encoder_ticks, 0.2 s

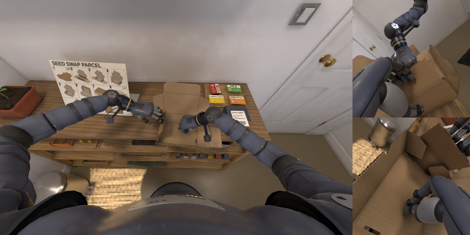R joints 28 31 -50 101 59 -61 -41, 451 -54 835, 12 0 -99, 12 99 1, 0, tips 14 53 121, 20 41 121, 7 53 124, -13 51 122, -28 53 110. L joints 56 51 -77 93 -51 53 97, 455 110 928, -4 -38 -92, 11 92 -39, 52, tips 15 -14 125, 21 -80 126, 4 -82 125, -12 -81 122, -28 -83 109. Torso joints 765. Base. Head 0 56. Camera 120 1 1465, 56 0 -83, 0 -100 0
2362,2403,1477,3200,2716,1350,1583,0,14,53,121,20,41,121,7,53,124,-13,51,122,-28,53,110,2681,2627,1170,3111,1469,2646,3151,52,15,-14,125,21,-80,126,4,-82,125,-12,-81,122,-28,-83,109,765,0,0,2048,2049,2684

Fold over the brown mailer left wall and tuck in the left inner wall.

2357,2401,1471,3186,2718,1352,1576,0,20,82,102,19,30,115,5,39,119,-13,51,122,-28,53,110,2677,2618,1170,3108,1469,2640,3149,53,15,-14,125,21,-80,125,4,-84,125,-12,-80,122,-28,-83,109,765,0,0,2048,2049,2684
